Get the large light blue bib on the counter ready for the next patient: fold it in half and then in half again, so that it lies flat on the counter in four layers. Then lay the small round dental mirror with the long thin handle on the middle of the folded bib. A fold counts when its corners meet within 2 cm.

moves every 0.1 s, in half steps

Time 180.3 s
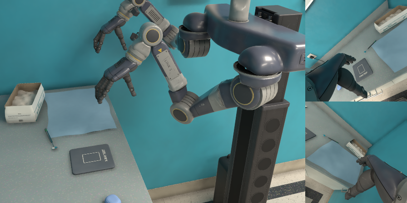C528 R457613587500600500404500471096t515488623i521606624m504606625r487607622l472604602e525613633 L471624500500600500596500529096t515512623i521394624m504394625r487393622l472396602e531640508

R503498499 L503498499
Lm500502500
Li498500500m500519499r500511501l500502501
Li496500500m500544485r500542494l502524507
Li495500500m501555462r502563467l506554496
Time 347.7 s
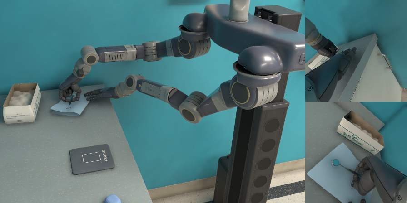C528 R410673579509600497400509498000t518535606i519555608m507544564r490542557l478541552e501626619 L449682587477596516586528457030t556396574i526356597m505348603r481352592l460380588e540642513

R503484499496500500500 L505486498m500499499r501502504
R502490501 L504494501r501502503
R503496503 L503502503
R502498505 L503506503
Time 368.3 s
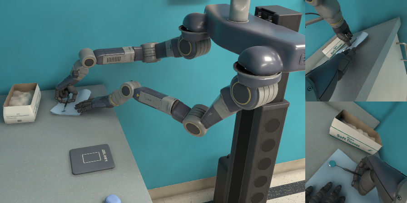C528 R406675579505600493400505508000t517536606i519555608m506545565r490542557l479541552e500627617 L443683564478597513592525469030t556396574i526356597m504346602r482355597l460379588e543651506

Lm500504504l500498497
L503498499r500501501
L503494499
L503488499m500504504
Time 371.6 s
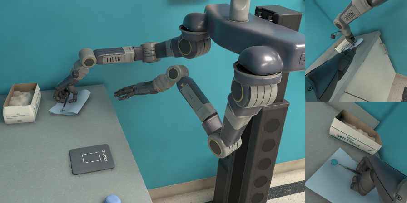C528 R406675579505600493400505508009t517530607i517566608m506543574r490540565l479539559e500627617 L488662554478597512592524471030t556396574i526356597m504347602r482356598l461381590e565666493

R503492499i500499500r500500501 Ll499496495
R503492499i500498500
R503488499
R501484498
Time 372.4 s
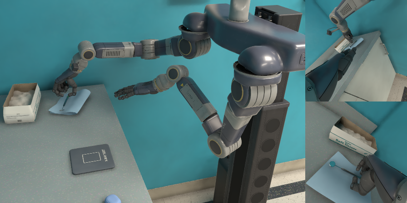C528 R405667580505600495400505506009t517530607i518564608m506543574r490540566l479539559e499623618 L488662554478597512592524471030t556396574i526356597m504347602r482356598l460379588e565666493

R491446537514482503500e496464511 Ll500501501
R485456552518480504500e500464513 Ll500498497
R480466559519480507500e500470511
R483474551517482506500
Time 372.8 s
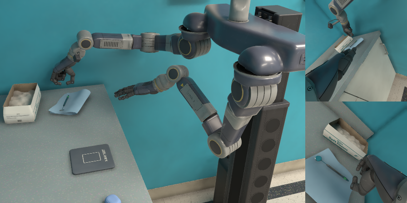C528 R401657593501600509401502490009t517530607i518564608m506543574r490540566l479539559e499616620 L488662554478597512592524471030t556396574i526356597m504347602r482356598l461380588e565666493

R487480540513486505500
R494488523507494505500
R500494506503498503500
hold
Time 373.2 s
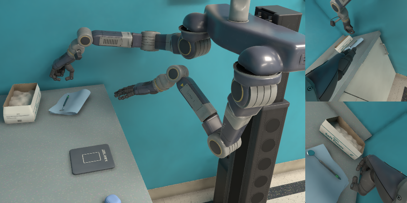C528 R399655597498599514401500485009t517530607i518564608m506543574r490540566l479539559e499614621 L488662554478597512592524471030t556396574i526356597m504347602r482356598l461379588e565666493

hold
R505510476492508497500 L475504504
R508522454487516495500 L447510510
R511528442484520492500 L426514515
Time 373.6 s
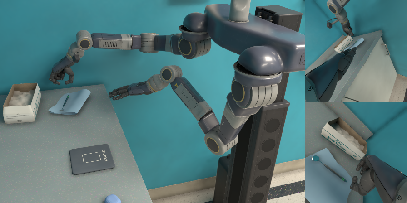C528 R400658591501600507400502493009t517530607i518564608m506543574r490540566l479539559e498616620 L480664556479597512593524471030t556396574i526356597m504347602r482356598l461379588e563664495

R511532440482522491500 L415514516
R511538453485516494500e494520487 L411514516502502501500
R512544468490510498500 L410514518
R509542482 L412516519
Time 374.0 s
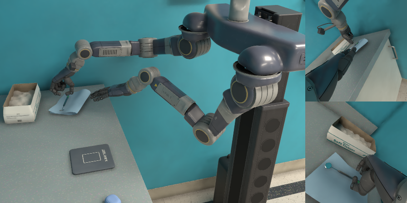C528 R402668581505600497400505503009t517530607i518564608m506543574r490540566l479539559e497621617 L460667560479597512592524470030t556396574i526356597m504347602r482356598l461379588e553658502

R506538489497500501500 L415516517
R504534495 L426516515501502503500
R503528499500500500500 L441520510
R503516499 L464530506l500501501
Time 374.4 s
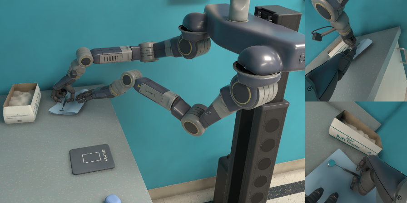C528 R403675581505600496400505503009t517530607i518564608m506543574r490540566l479539559e498625616 L444672563479597513592524469030t556396574i526356597m504347602r482356598l461379588e542651505

L482538502l499498497
L496538500
L500536500500500500500
L503532499
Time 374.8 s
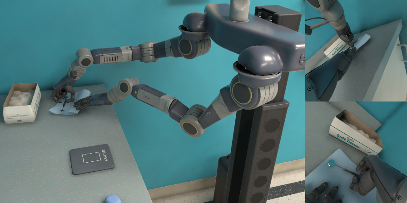C528 R403675581505600496400505503009t517530607i518564608m506543574r490540566l479539559e498626615 L442681564479597513592524469030t556396574i526356597m504347602r482356598l460379588e541651504

L503526499
L503514499
hold
R503498499
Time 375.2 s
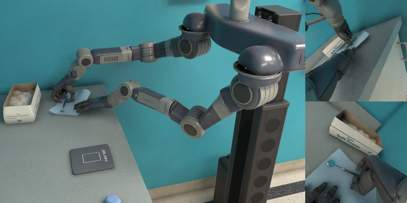C528 R403675581505600496400505503009t517530607i518564608m506543574r490540566l479539559e498626615 L442683564478597513592525469031t556396574i526356597m504345600r482355597l460379588e541652503

L503502499m500502502
Rt500504500i500495500 Lm500502503
Ri501495500
Rt500504500i501495500
Ri501495500 Lm500503504l500498497
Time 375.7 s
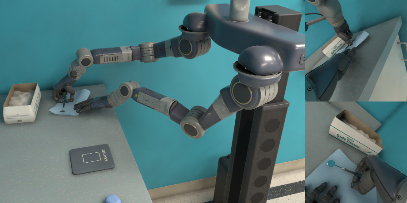C528 R403675581505600496400505503003t517533607i518559608m506543574r490540566l479539559e498626615 L442683564478597513592525469031t556396574i526356597m504345600r482355597l460379588e541652503

Rt500502500i500495500
Rt500502500i500495500
Rt500499499i500499499 Lm500504504
Rt501501498i501497498m500500499r500500499 Lm500504503r500501502
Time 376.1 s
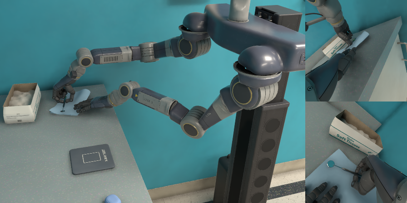C528 R403675580505600496400505503000t517535607i518556609m506543574r490540566l479539559e498626615 L442683564478597513592525469031t556396574i526356597m504346601r482355597l461379588e541652503

Rt501504497i501495497m500500497r500500497l500500497
Lr500501501
Rt500503499m500500497r500500497l501500497
Rt500503499m500500497r500500497l501501497 Lm500503504
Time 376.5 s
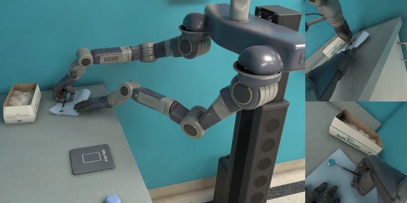C528 R403675581505600496400505503000t518535606i519555608m507543571r490540563l479539557e498626615 L442683564478597513592525469030t556396574i526356597m504347601r482355598l461379588e541652503

Rm500500497
Rm500500497r500500497l500500498
R503494499498500499500m500500497r500501498l500501498
R504490500496500500500 Lm500504504
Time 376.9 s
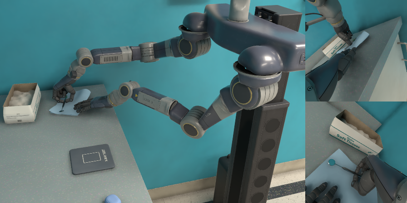C528 R403675580505600496400505503000t518535606i519555608m507543567r490540559l479540554e498626615 L442683564478597513592525469030t556396574i526356597m504346601r482355597l461379588e541652503

R508488503495502502500m500501498r500501499
R511492504497502503500
R515498506m500501498r499501499l500501499 Lm500504505
R515502506499502502500e512500509
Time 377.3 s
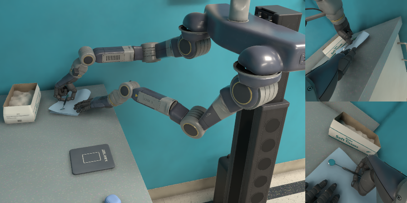C528 R404674581504600493400504504000t518535606i519555608m507544565r490541558l479541553e500627617 L442683564478597513592525469030t556396574i526356597m504346601r482355598l461379588e541652503

R509506503502502501500
R506508500
R503506499502500501500
R503500499 Lr500499500
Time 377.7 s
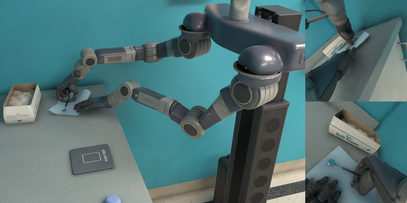C528 R406675582503600494400503505000t518535606i519555608m507545564r490542558l478542552e502627618 L442683564478597513592525469030t556396574i526356597m504346602r482355598l461379588e541652503

R503498499 L505500498
L505494498
L503488499e500492511
L503482499r500500499l500501501
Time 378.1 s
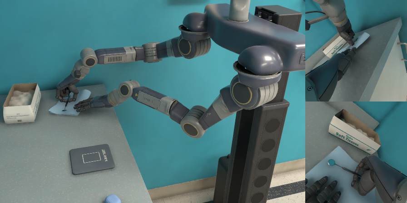C528 R406675582503600494400503505000t518535606i519555608m507545564r490542558l478542552e502627618 L442682564478597513592525469029t556396574i526356597m505348604r482355597l461379588e541651504

L503476499l499498497
L505472498m500499499r500501500
L512468496m500497497
L521464495m500497496
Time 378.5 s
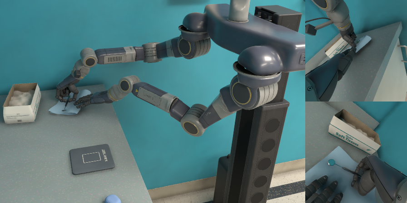C528 R405675582503600494400503505000t518535606i519555608m507545564r490542558l478542552e502627618 L443676563479597513592524469029t556396574i526356597m505349604r482356597l460380588e542651505

L535468492r500499500
L550474486r500499500l500498497
L566476482500498500500
L579474478
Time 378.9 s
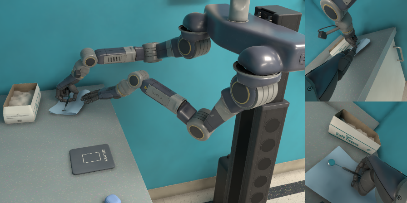C528 R406675582503600494400503505000t518535606i519555608m507545564r490542558l478542552e502627618 L454670561479597513592524470030t556396574i526356597m505347602r482355597l461380588e548656503

L586472476
L590472476
L592472476
L592472476
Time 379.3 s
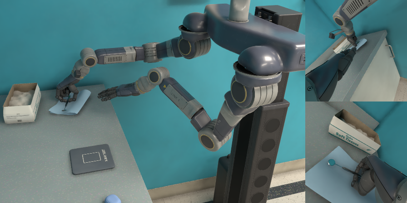C528 R406675582503600494400503505000t518535606i519555608m507545564r490542558l478542552e501627618 L473664556478597513592525470030t556396574i526356597m505347602r482355598l461380588e558663497

L586474476498498499500e537516480
L579478478
L564482483
L548486486e502510484
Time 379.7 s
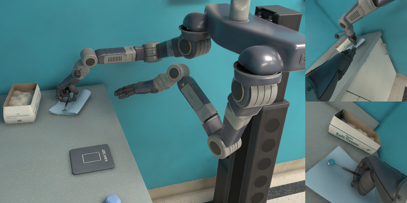C528 R406675582503600494400503505000t518535606i519555608m507545564r490542558l478542552e501627618 L490659551478597512592525471030t556396574i526356597m505347602r482355598l461380588e565666492

L529492491e493506489
L510496497
hold
hold
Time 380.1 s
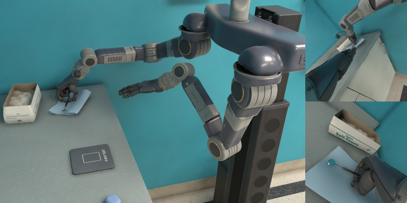C528 R405675582503600494400503505000t518535606i519555608m507545564r490542558l478542552e501627618 L493658550478597512592524470030t556396574i526356597m505347602r482355598l461380588e565667490

hold
Rt500502500i500499499m500500503r500500501l501499501
Rt500498501i500505500m500500506r500499504l501497503
Rt500496501i499508500m500499508l501498506
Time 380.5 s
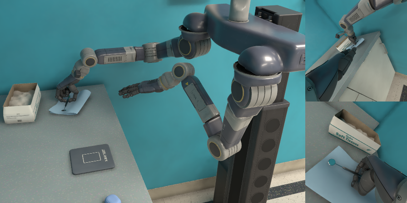C528 R406675582503600494400503505002t518534606i519557608m507544568r490541560l479540554e501627618 L493658550478597512592524470030t556396574i526356597m505347602r482355598l461379588e565667490

Rt500495500i499508500m500499506
Rm500500505r500500502l500500504
Rr500500502
Rr500500502
Rr500500502
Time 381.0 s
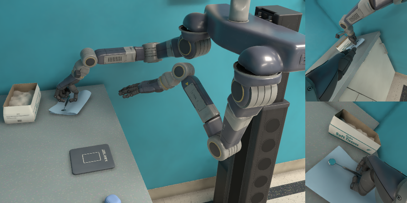C528 R406675582503600494400503505009t518530606i518564608m507544575r490541564l479539559e501627618 L493658551478597512592524470030t556396574i526356597m505347602r482355598l461379588e565667491

R503496499r500500502
R503494499
R503492499
R503492499
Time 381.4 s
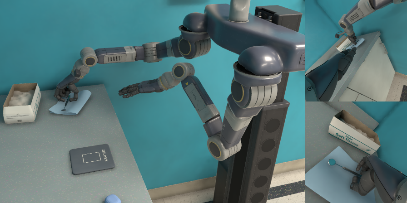C528 R406675582503600495400503505009t518530606i518564608m507544575r490541566l479539559e501627618 L493658551478597512592524470030t556396574i526356597m505347602r482355598l461379588e565667491

R503490499
R503488499 Ll500501501
R503484499 Ll499498497
R503478499
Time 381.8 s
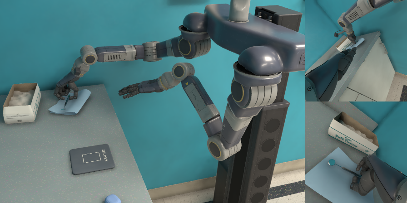C528 R406672582503600494400503505009t518530606i518564608m507544575r490541566l479539559e501626618 L493658551478597512592524470030t556396574i526356597m505347602r482355598l461380589e565667491

R503464499502496501500
R503450503504494500500
R498434516508490501500e490460509
R491424529512486502500e491450512 Ll500498497
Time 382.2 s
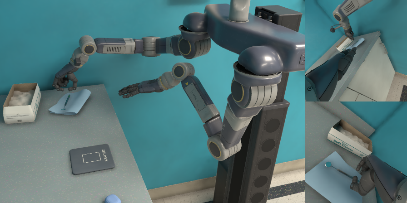C528 R405660585502600499400502499009t518530606i518564608m507544575r490541566l479539559e500620620 L493658551478597512592524470030t556396574i526356597m505347602r482355598l460379588e565667490

R486428544516484504500e492452510
R483436551518482504500
R485448548518484504500
R489460534513488505500
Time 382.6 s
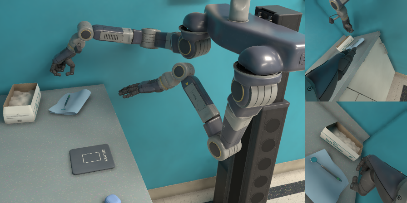C528 R401647596499599512401500487009t518530606i518564608m507544575r490541566l479539559e499611622 L493658551478597512592524470030t556396574i526356597m505347602r482355598l461380588e565667490

R494478517508494503500
R500492504
hold
hold
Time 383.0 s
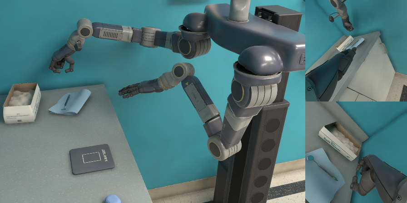C528 R400645597498599514401500485009t518530606i518564608m507544575r490541566l479539559e499610622 L493658551478597512592524470030t556396574i526356597m505347602r482355598l461380588e565667490

hold
hold
hold
hold
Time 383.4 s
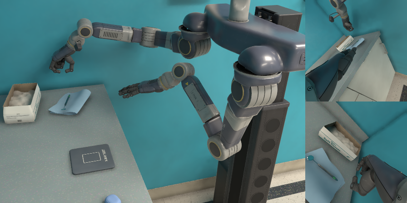C528 R400646597498599514401500485009t518530606i518564608m507544575r490541566l479539559e499610622 L493658551478597512592524470030t556396574i526356597m505347602r482355598l461380588e565667490

hold
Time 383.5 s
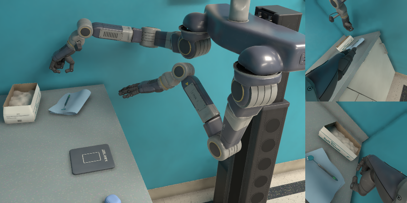C528 R400646597498599514401500485009t518530606i518564608m507544575r490541566l479539559e499610622 L493658551478597512592524470030t556396574i526356597m505347602r482355598l461380588e565667490

hold
hold
hold
hold
hold
hold
hold
hold
hold
hold
hold
hold
hold
hold
hold
hold
Ll500501501
Ll500498497
hold
hold
hold
hold
Ll499498497
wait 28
Ll500501501
Ll500498497
hold
hold
hold
hold
hold
Ll499498497
hold
hold
hold
hold
hold
hold
hold
hold
hold
hold
hold
hold
hold
hold
hold
hold
hold
hold
hold
hold
hold
hold
hold
hold
hold
hold
hold
Ll500501501
Ll500498497
hold
hold
hold
hold
hold
hold
hold
hold
Ll499498497
hold
hold
hold
hold
hold
hold
hold
hold
hold
hold
hold
hold
hold
hold
hold
hold
hold
hold
hold
hold
hold
hold
hold
hold
hold
Ll500501501
Ll500498497
hold
hold
hold
hold
hold
hold
hold
hold
hold
hold
hold
hold
hold
hold
hold
hold
hold
hold
hold
Ll500501501
Ll499498497
done
